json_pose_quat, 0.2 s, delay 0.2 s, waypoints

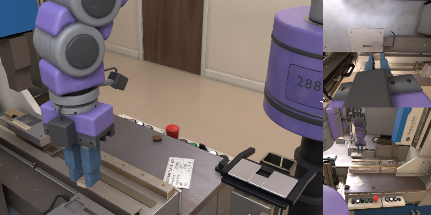R 692 -206 139, 0 0 -100, 18 -98 0, 20. Camera 995 178 497, -71 -54 -45, -60 80 -1
{"arm": {"position": [0.692, -0.206, 0.139], "rotation": [0.002, -0.996, -0.090, -0.001], "gripper": 0.020}}

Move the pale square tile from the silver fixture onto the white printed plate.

{"arm": {"position": [0.615, -0.201, 0.146], "rotation": [0.001, -1.000, 0.022, 0.005], "gripper": 0.010}}
